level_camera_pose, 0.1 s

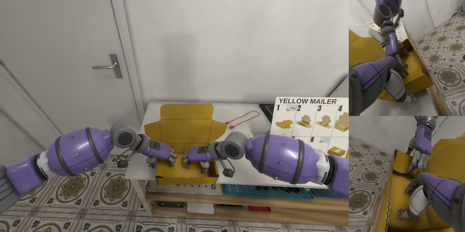R 86 538 273, -2 100 -3, -92 -1 39, 51, tips 16 12 124, 21 78 125, 4 79 124, -12 83 122. L -51 509 273, 2 100 2, -99 3 -12, 62, tips 15 -8 125, 21 -85 125, 4 -85 125, -13 -84 122. Base. Camera 1315, 0 66 75, 100 0 0
R521635318498600497408499539051t500500500i500500500m500500500r500500500 L487627318502600502401503488062t500500500i500500500m500500500r500500500 B500500500

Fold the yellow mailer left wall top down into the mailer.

R522638318499600496408501539054i500504500m500503501 L488628322503600503400503498061
